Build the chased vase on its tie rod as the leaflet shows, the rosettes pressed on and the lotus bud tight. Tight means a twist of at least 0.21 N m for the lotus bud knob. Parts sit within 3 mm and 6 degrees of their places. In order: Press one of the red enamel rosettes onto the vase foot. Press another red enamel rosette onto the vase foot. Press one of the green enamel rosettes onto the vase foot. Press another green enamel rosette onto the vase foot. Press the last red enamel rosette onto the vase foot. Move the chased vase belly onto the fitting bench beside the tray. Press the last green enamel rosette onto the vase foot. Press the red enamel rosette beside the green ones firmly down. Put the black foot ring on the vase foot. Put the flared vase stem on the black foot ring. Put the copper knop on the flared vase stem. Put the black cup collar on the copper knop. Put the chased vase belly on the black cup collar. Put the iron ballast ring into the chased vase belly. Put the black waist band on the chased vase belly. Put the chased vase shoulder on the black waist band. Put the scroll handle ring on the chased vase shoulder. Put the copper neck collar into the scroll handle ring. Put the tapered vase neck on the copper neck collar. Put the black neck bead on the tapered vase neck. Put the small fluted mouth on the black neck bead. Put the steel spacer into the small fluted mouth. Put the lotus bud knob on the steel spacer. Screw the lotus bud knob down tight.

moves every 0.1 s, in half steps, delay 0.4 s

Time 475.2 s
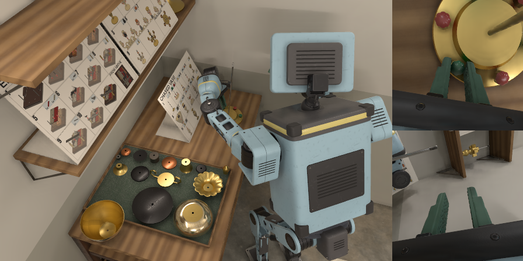C547 R588728567413466536531406487029e689802543 L537811585533592477442500419020e518756521

hold
L498502501500500500500
hold
hold
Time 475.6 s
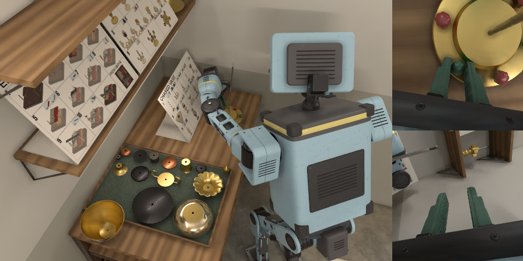C547 R588728567413466537531406487029e689802543 L537811585533591477442500419020e518756521

hold
hold
L498500501
L498498501
L498496501
L498494501
hold
hold
L498496501
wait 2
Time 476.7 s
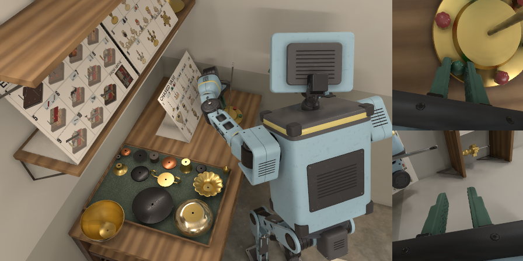C547 R587728567413466537531406487029e689802543 L537811585534591476442500419020e518756521

L498498501
hold
hold
L498498501500500500514
L498498501500500500506
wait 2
L500496500
L500488500
L499478498
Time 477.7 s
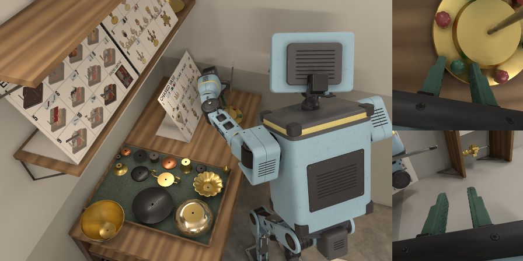C547 R587729567413466537531406487029e689802543 L536811585534591476442500419026e518756521

L496466493
L492464488500496500500
L488476486500486500500
L488488486500478500500
